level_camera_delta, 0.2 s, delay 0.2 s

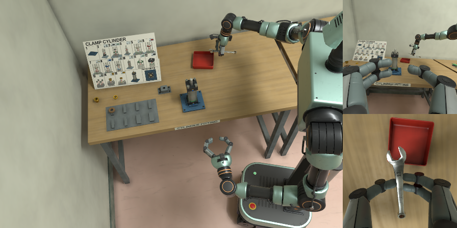R 168 1362 1315, -20 98 -1, -5 0 100, 10, tips 0 -14 129, 12 13 130, -12 12 130. L 92 1237 663, -16 -11 98, 99 0 16, 29, tips 0 24 129, 12 -23 131, -12 -23 131. Base. Camera 2317, -7 84 54, 100 9 0

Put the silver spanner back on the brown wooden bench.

R500466500500500500490t500505497i500495498m500496498 L500500500500500500499t500500500i500501500m500500500 B500500500
